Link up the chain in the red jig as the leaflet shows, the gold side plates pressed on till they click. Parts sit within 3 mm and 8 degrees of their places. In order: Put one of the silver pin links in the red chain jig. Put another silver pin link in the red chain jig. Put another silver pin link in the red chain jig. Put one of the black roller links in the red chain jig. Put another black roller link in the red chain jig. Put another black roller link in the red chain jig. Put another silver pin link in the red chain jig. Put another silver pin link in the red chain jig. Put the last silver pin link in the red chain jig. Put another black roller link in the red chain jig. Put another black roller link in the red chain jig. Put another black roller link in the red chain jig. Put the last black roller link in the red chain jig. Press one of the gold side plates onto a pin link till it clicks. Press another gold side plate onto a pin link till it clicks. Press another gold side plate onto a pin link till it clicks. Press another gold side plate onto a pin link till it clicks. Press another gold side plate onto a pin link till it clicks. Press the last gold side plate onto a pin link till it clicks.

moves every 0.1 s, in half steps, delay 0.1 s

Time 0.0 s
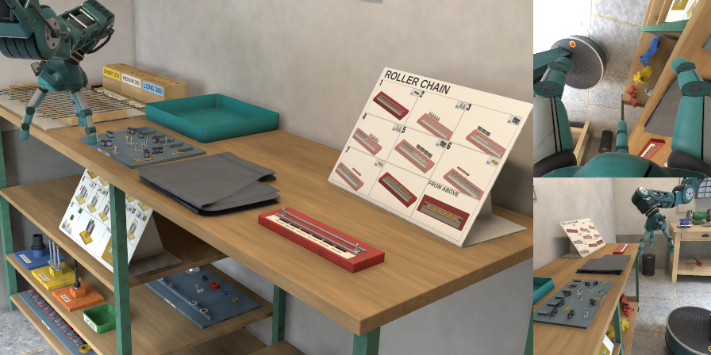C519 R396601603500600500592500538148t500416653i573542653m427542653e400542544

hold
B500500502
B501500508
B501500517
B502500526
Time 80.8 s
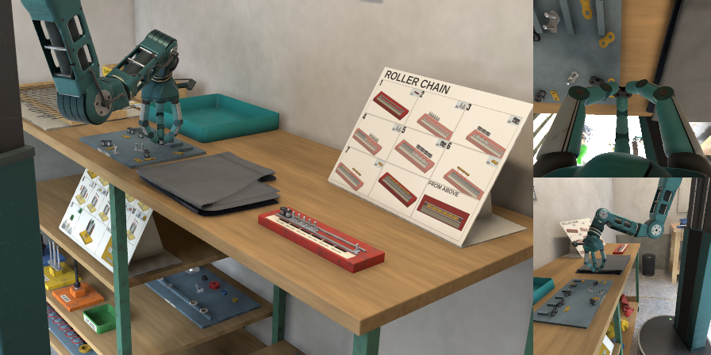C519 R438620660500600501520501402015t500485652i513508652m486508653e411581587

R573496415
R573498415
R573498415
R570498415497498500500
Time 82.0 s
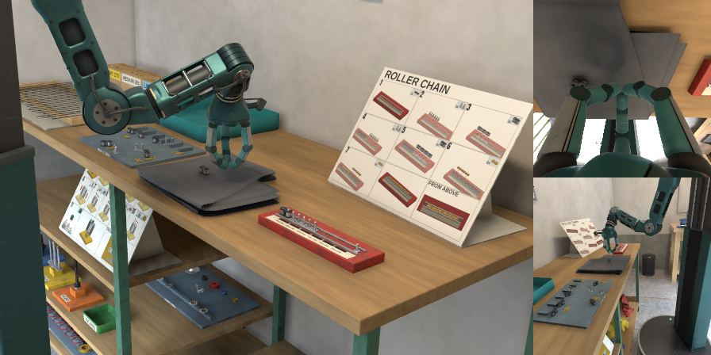C519 R478619614499600501520501402004t500488651i509505651m492504650e422581574

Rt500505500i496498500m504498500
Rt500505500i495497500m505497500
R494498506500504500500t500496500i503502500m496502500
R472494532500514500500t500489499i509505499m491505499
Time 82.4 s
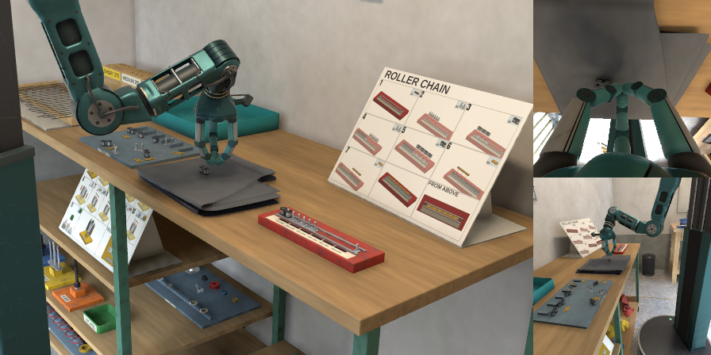C519 R473619618500600500521500402001t500492653i508504653m493504653e420582575

R455494551500520500500t500488499i510506499m489506499
R457500545500518500500
R474504528500512500500
R490504510
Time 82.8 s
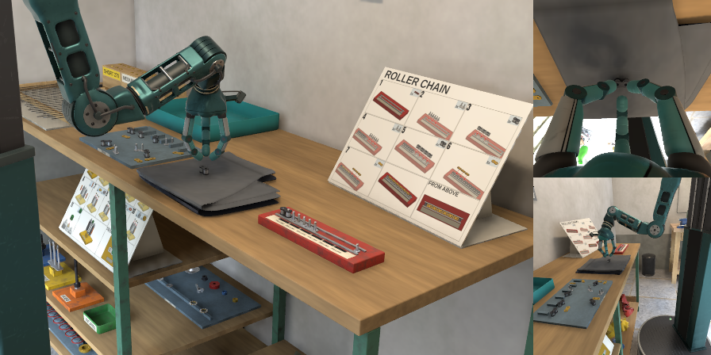C519 R466618626500600500509500400022t500480652i516509652m484509652e416583576

hold
hold
hold
hold
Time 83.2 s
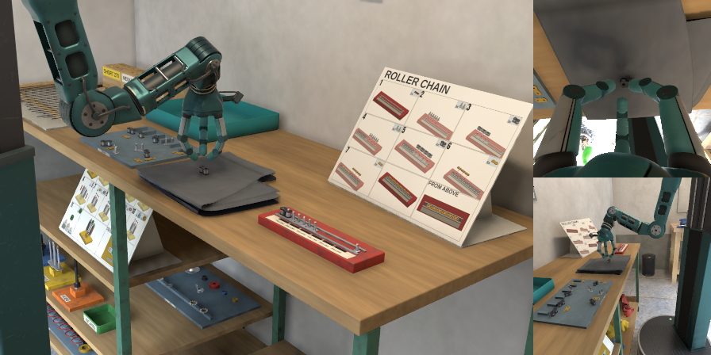C519 R465619627500600500507500400025t500479652i518510653m482510653e415583575

hold
R500500500
hold
hold
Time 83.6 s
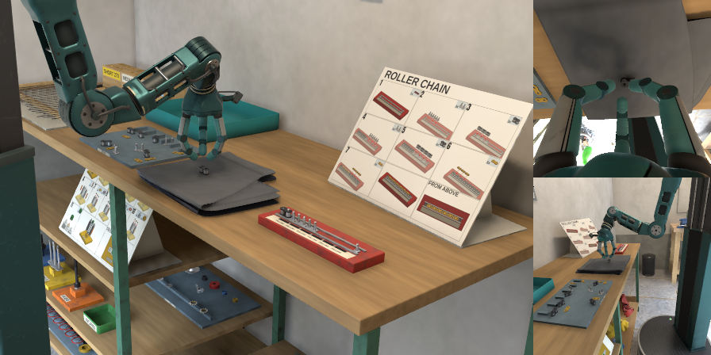C519 R465619627500600500507500400025t500479652i518510653m482510653e415583575

hold
R506500494
R511500488500502500500
R511502488
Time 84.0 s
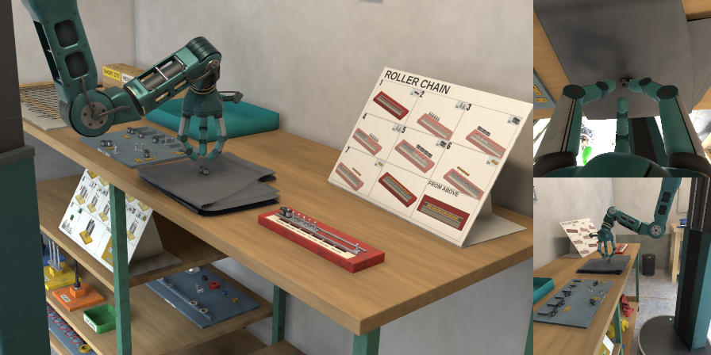C519 R466619627500600500507500400025t500479652i518510653m482510653e415583575

R507502493
hold
hold
hold
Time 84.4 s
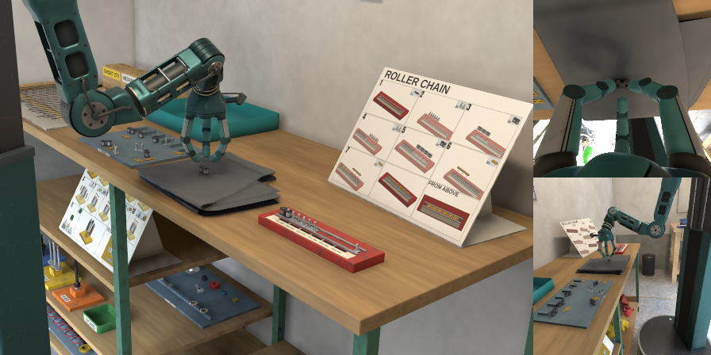C519 R467619625500600500506500400025t500479652i518510653m482510653e415583575

hold
hold
hold
hold
R500514500499498499500
